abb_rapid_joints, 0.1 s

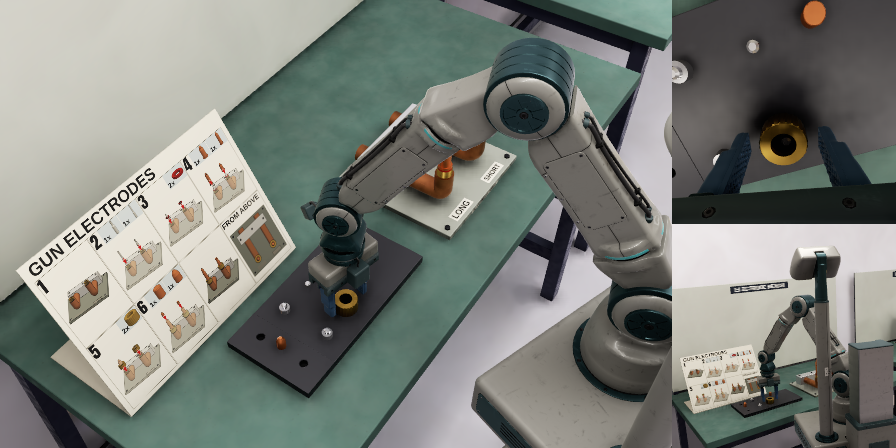R joints -34 30 5 114 -4 37 36, 418 282 864, -1 -1 -100, 11 -99 1, 59. Torso joints 485. Camera -264 745 1979, 55 -37 -75, -58 -82 -3
MoveAbsJ [-34.4,29.7,4.7,114.1,-4.0,36.8,35.5], vmax, fine, tool0;
g_MoveTo 59.1;
Set_torso [485.5];

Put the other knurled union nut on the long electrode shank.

g_MoveTo 19.1;
